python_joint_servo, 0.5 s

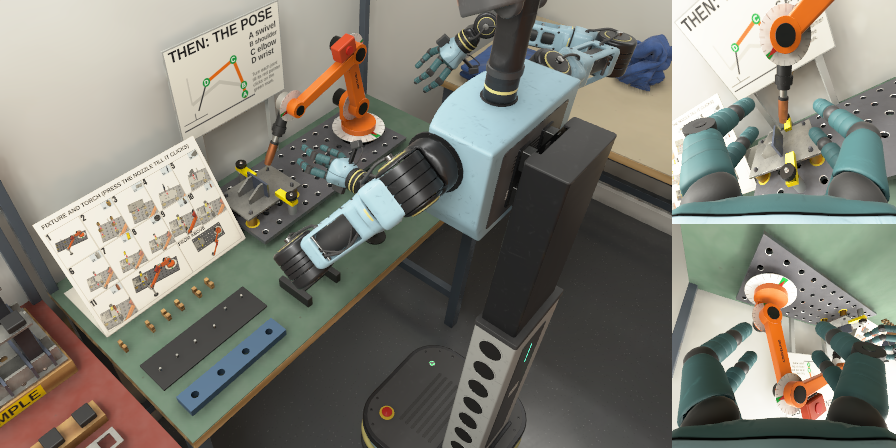R joints 116 107 -117 126 -85 52 72, 442 -339 1129, 55 39 -74, -57 82 1, 65, tips 19 -41 131, 19 41 131, -19 41 131, -19 -40 131. L joints 35 34 -89 117 -54 -84 156, 479 66 1068, 100 -1 0, -1 -87 -49, 60, tips 18 38 131, 19 -38 131, -19 -38 131, -19 38 131. Torso joints 829. Base. Camera -360 886 1987, 48 -52 -70, -74 -68 -1
right.servo_j([2.031, 1.871, -2.047, 2.205, -1.479, 0.907, 1.252])
right.gripper.move(0.065)
right.move_thumb(0.019, -0.041, 0.131)
right.move_index(0.019, 0.041, 0.131)
right.move_middle(-0.019, 0.041, 0.131)
right.move_ring(-0.019, -0.040, 0.131)
left.servo_j([0.620, 0.595, -1.545, 2.034, -0.942, -1.469, 2.724])
left.gripper.move(0.060)
left.move_thumb(0.018, 0.038, 0.131)
left.move_index(0.019, -0.038, 0.131)
left.move_middle(-0.019, -0.038, 0.131)
left.move_ring(-0.019, 0.038, 0.131)
torso.move(0.829)
base.move(0.000, 0.000, 0.000)

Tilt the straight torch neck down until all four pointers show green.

finish()
